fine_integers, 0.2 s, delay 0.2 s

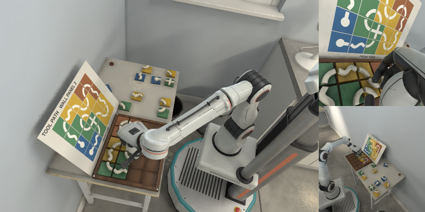R 512 346 61, 2 -5 -100, 85 -52 4, 17, tips 24 40 154, 25 94 156, 9 61 104, -14 57 89, -31 57 81. Base. Camera 312 757 930, 14 -62 -77, -93 -35 11
51158,34580,6060,26953,15037,-120,1653,2444,3965,15437,2450,9377,15615,917,6118,10371,-1406,5707,8927,-3119,5697,8071,0,0,0

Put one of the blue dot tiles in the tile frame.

52725,22943,6111,24703,18005,-591,1712,2470,3965,15397,2450,9393,15611,917,6218,10571,-1404,5702,9328,-2995,5479,8384,17,9,2
